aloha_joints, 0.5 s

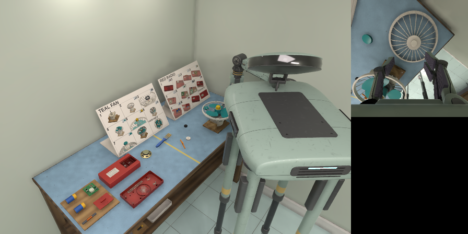R joints 47 105 -85 85 -75 97 48, 783 -30 156, -1 1 -100, -15 -99 0, 72. Torso joints 621. Base. Camera -704 413 1043, 81 -2 -58, -3 -100 0
[0.823, 1.826, -1.478, 1.482, -1.310, 1.689, 0.837, 0.60, 0.621, 0.000, 0.000, 0.000]

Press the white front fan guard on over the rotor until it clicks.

[0.811, 1.773, -1.535, 1.432, -1.378, 1.633, 0.766, 0.60, 0.621, 0.000, 0.000, 0.000]
